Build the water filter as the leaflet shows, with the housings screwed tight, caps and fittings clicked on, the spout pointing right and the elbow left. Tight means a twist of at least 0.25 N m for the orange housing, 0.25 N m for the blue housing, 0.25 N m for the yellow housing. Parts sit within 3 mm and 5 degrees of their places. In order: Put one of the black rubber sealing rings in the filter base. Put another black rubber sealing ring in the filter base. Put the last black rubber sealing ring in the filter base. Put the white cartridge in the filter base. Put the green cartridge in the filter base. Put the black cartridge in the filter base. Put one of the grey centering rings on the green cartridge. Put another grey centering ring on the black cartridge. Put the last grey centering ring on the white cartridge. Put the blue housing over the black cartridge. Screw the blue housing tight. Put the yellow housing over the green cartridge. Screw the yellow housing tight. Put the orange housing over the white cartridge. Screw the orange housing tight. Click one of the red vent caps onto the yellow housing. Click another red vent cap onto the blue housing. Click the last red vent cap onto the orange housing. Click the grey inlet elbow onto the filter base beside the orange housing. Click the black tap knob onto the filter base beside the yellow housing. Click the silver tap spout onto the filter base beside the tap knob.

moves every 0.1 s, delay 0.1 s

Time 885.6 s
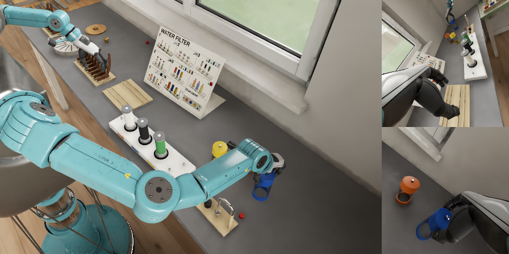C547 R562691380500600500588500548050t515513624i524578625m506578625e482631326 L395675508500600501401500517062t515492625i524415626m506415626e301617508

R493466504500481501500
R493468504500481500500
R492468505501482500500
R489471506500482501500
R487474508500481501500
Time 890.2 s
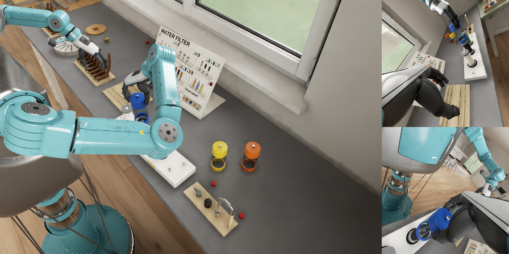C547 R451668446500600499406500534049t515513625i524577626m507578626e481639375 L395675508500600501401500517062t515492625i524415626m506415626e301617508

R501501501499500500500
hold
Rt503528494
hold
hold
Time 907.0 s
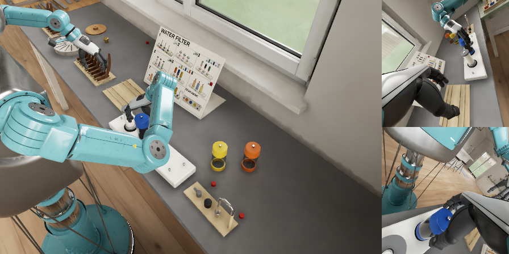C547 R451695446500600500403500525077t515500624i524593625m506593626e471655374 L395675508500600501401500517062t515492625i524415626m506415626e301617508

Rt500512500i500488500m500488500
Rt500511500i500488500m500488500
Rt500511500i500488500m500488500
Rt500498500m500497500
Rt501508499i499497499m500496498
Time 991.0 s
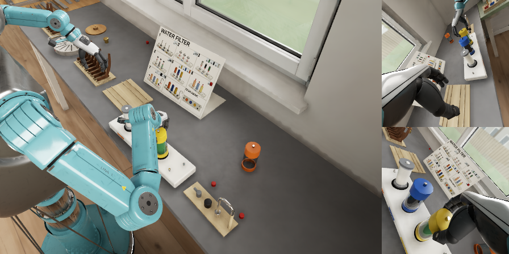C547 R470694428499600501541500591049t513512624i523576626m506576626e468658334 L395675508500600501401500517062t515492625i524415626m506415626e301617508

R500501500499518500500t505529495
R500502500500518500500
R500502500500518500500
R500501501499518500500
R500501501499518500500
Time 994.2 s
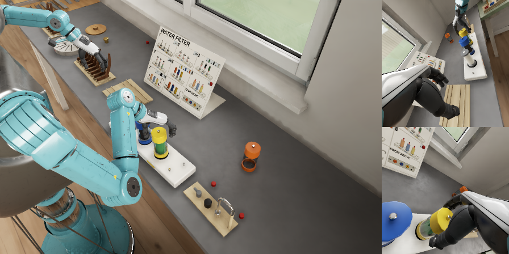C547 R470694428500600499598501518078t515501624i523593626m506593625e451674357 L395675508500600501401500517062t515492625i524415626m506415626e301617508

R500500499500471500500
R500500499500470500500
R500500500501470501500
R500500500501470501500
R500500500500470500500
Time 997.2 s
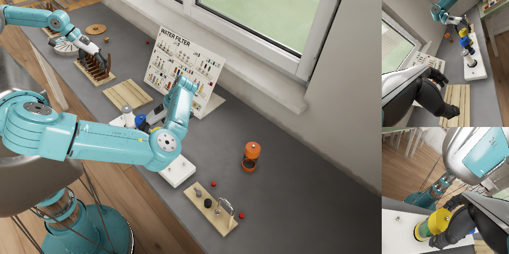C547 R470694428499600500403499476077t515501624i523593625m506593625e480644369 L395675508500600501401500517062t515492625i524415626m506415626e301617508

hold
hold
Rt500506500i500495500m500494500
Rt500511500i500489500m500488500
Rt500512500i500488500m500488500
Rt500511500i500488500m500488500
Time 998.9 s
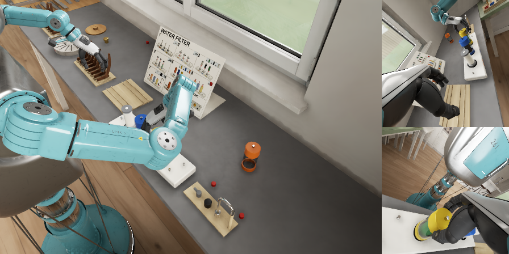C547 R470694428500600500403500474049t515513624i524578625m506577625e480644370 L395675508500600501401500517062t515492625i524415626m506415626e301617508

R500501500500507500500
R500501500500514500500
R500502500500518500500
R500502500500519500500
R500502500500519500500
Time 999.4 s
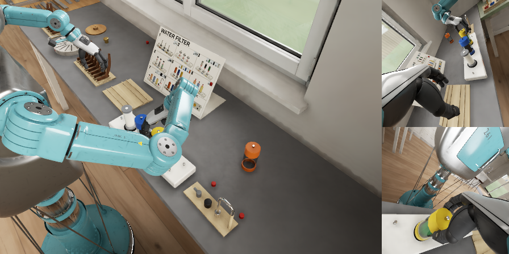C547 R470694428500600500400500494049t514513624i525577625m507577625e480645366 L395675508500600501401500517062t515492625i524415626m506415626e301617508

R500502500500519500500
R500502500500519500500
R499501500500519500500t505528495i498486498
R499502500500519500500
R500502500500519500500
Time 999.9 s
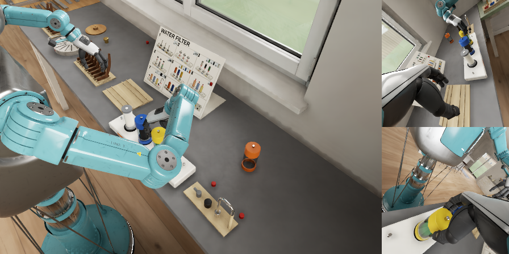C547 R470694428500600500404500529049t514512624i524577625m507577625e480646357 L395675508500600500401500517062t515492625i524415626m506415626e301617508

R500502500500519500500
R499502500500519500500
R499502500500519501500
R499502500500519501500
R499502500500519500500
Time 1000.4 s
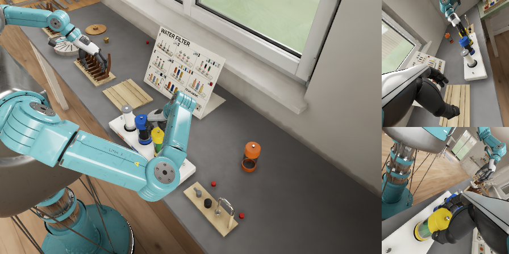C547 R470694428500600500420500559049t515512624i524577625m506576625e480647348 L395675508500600501401500517062t515492625i524415626m506415626e301617508

R499502500500519500500
R499502500500519500500
R499501500500519500500
R499502500500519500500
R499502500500519500500
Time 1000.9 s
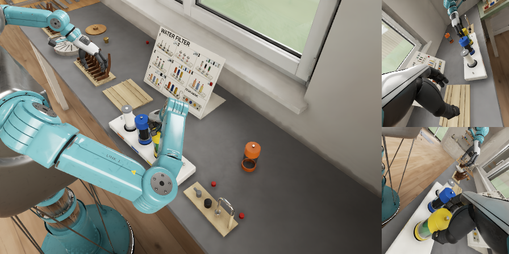C547 R470694428500600500442500581049t515512624i524577625m506576625e478647340 L395675508500600501401500517062t515492625i524415626m506415626e301617508

R499502500500519500500
R499502500500519500500
R499502500500519500500
R498502500500518500500
R498502500500518500500
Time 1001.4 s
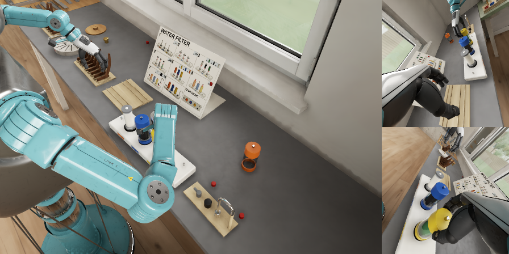C547 R470695428500600500473500596049t515512624i524577625m506576625e477647335 L395675508500600501401500517062t515492625i524415626m506415626e301617508

R499502500500519500500
R499502500500519500500
R499502500500519500500t506529495
R498502501500519500500
R498502501500519500500
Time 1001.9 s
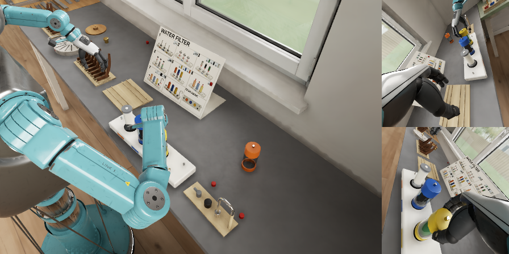C547 R471695428500600500510500599049t515512624i524577625m506576625e474650332 L395675508500600501401500517062t515492625i524415626m506415626e301617508

R498502501500519500500
R498502501500519500500
R498502501500519500500
R498502501500519500500
R498501501500519500500
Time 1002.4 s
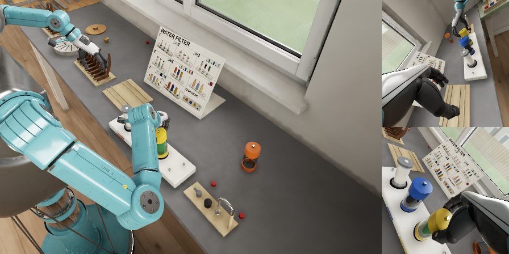C547 R471695428501600500540500592049t515512624i524577625m506576625e469656334 L395675508500600501401500517062t515492625i524415626m506415626e301617508

R498502501500519500500
R498502501500519500500
R498502501500519500500
R498501502500519500500
R498501502500519500500
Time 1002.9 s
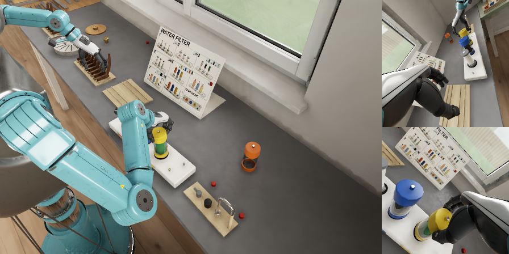C547 R471695428500600500571500570049t515512625i524577625m506576625e464663339 L395675508500600501401500517062t515492625i524415626m506415626e301617508

R498502502500519500500
R499502502500519500500
R499502502500519500500
R499502502500519500500
R499501502500519499500
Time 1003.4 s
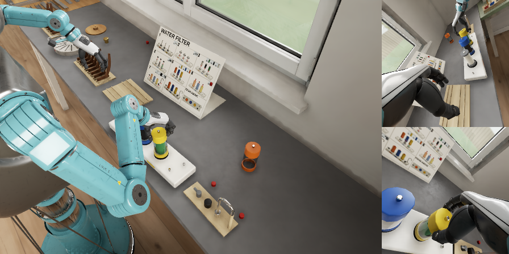C547 R471695428500600500589500545049t515512624i524577625m506576625e458669347 L395675507500600501401500517062t515492625i524415626m506415626e301617508

R499501502499519499500
R499502502499519500500
R499502502500517500500
R499501502500511500500
hold
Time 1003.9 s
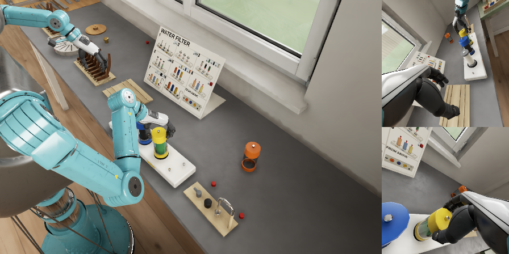C547 R471695427500600499599500511049t515512625i524577625m506576625e452673357 L395675508500600501401500517062t515492625i524415626m506415626e301617508

Rt507529494i497486497m500488497
hold
hold
R500500501
hold
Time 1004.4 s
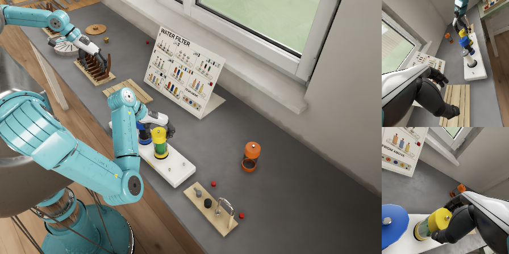C547 R471695427500600499600500509049t516512624i523577625m506576625e452674358 L395675507500600501401500517062t515492625i524415626m506415626e301617508

Rt504528494
hold
Rt501517498i499491499m500493499
R499501503t500503500i500498500m500499500
R498501504t500499500i500501500m500501500
R498501504501500500500t501499500i500502500m500501500
R498501503t501498500i500502500m500502500
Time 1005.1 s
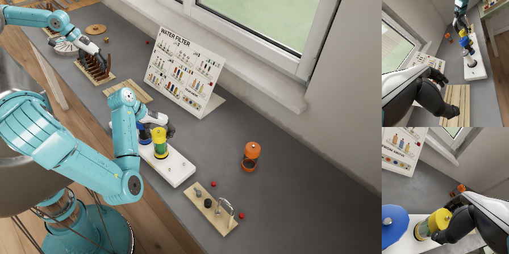C547 R471695428500600499600500509053t516510624i523579625m505578625e452674358 L395675508500600501401500517062t515492625i524415626m506415626e301617508

R498501502t501498500i500502500m500502500
Rt500494500i500507500m501508500
Rt499490500i501512500m501515500
R499500500t499492500m502515499
Rt499496500m501507500
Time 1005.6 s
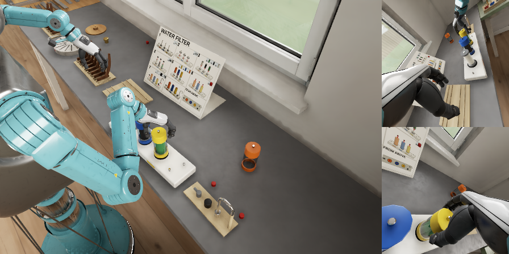C547 R470695428500600500600500509067t517504625i523587626m506587626e451674358 L395675508500600501401500517062t515492625i524415626m506415626e301617508

R500500500m500501500
Rt499500500m500498500
R500500500500495500500
R500500500500488500500m500499500
R500500500500480500500
R500500500500474500500
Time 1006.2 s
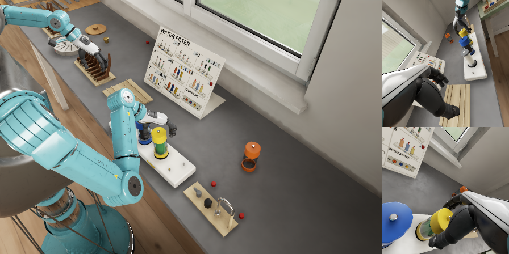C547 R470695428500600500599500517077t515500625i524592625m507593625e452673356 L395675508500600501401500517062t515492625i524415626m506415626e301617508

R500500499500471500500
R500500499500470500500
R500500500500470501500e519482473
R500500500501470501500
R500499500501470500500
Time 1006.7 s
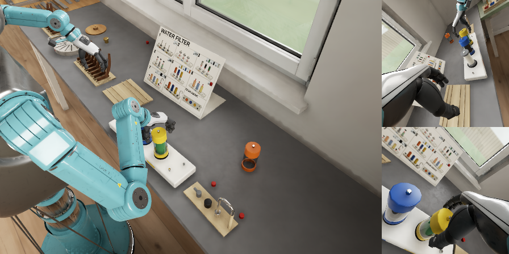C547 R470695428500600499577500564077t515500625i524592625m506593625e460667343 L395675508500600501401500517062t515492625i524415626m506415626e301617508

R500500500500470500500
R500500500500470500500
R500500500500470501500
R501499500500470501500
R501500500501470501500
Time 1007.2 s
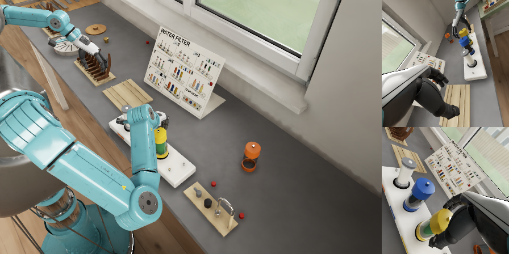C547 R469695428501600499532500595077t515500625i524592625m506593625e469656333 L395675508500600501401500517062t515492625i524415626m506415626e301617508

R500500500501470500500
R500500500500470500500
R500500500500470500500
R501500500500470500500
R500500500500470500500
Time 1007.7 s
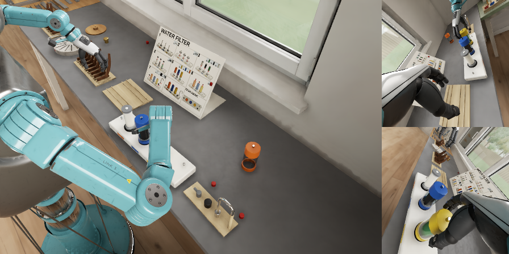C547 R470695428501600500483500599077t515500625i524592625m506593625e476648333 L395675508500600501401500517062t515492625i524415626m506415626e301617508

R499500500500469500500
R499500500500469500500
R500500500499470500500
R500500500499470500500
R500500500500470500500
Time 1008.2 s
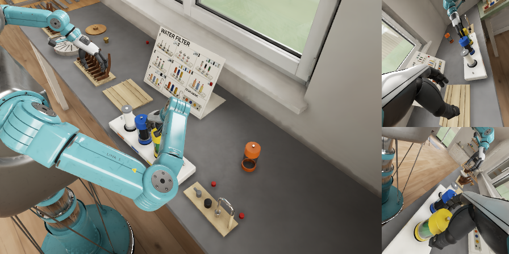C547 R470695428501600501430500571077t515500625i524592625m506593625e479647343 L395675508500600501401500517062t515492625i524415626m506415626e301617508

R500500500500470500500
R500500500499470500500
R500500500499469500500
R500500500500469499500
R500500500500470499500
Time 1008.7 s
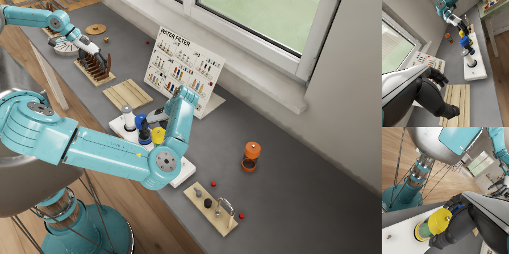C547 R470695428500600500403500523077t515500625i524592625m506593625e480646357 L395675508500600501401500517062t515492625i524415626m506415626e301617508

R500500500500471500500
R500500500500476500500
R500500500500483499500
R500500500499491499500
hold
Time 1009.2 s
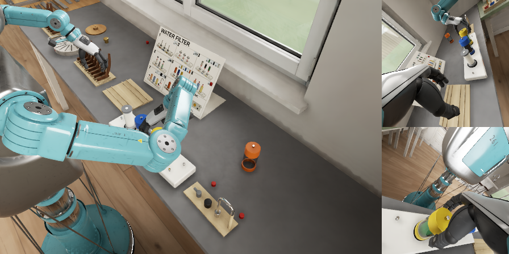C547 R470695428500600501403500477077t515500625i524592625m506593625e480645369 L395675508500600501401500517062t515492625i524415626m506415626e301617508

hold
Rt500501500i500498500m500498500
Rt500507500i500493500m500493500
Rt500511500i500488500m500488500
Rt500511500i500488500m500488500
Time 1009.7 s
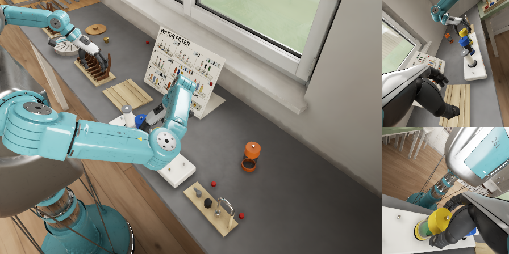C547 R470695428500600500403500474073t515502625i524590625m506591625e479644370 L395675508500600501401500517062t515492625i524415626m506415626e301617508

Rt500510500i500488500m500488500
Rt500505500i500488500m500488500
Rt500497500i500501500
Rt500508499i499497499m500498499
Rt501520498i499493499m500495498
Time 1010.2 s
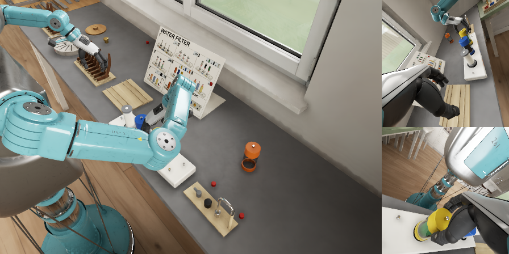C547 R469695428500600500403500474053t515508625i524578626m507576626e479644370 L395675508500600501401500517062t515492625i524415626m506415626e301617508

Rt502529495i499487498m499490496
hold
Rt502528495i498484497m500485496
R500500500500503500500
R500501500500510500500
R500502500500516500500
